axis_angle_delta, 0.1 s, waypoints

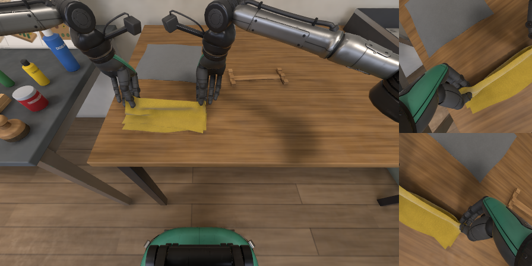R 523 -5 46, -53 10 -84, 85 6 -53, 0, tips 15 42 123, 21 55 126, 4 54 125, -13 50 122, -27 52 110. L 516 194 45, -53 -10 -84, -85 6 53, 0, tips 16 -38 123, 23 -51 126, 3 -51 125, -13 -47 122, -28 -49 109. Base. Head 0 43. Camera 180 0 388, 55 0 -83, 0 -100 0

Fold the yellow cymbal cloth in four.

right position: 1.4 0.0 -1.4; rotation: -0.14 0.98 0.10 4.0; thumb: 0.1 1.7 -0.7; index: -0.1 -1.1 -0.5; middle: 0.0 -0.4 -0.2; ring: 0.0 0.1 0.0; little: -0.1 0.1 0.0
left position: 1.5 -0.1 -1.2; rotation: 0.16 0.98 -0.14 4.2; gripper: 0.0; thumb: 0.1 -1.9 -0.8; index: -0.3 1.2 -0.5; middle: 0.1 0.6 -0.3; ring: 0.0 -0.1 0.0; little: 0.0 -0.1 0.0
base: 0.0 0.0 0.0
head: 0.3 0.0
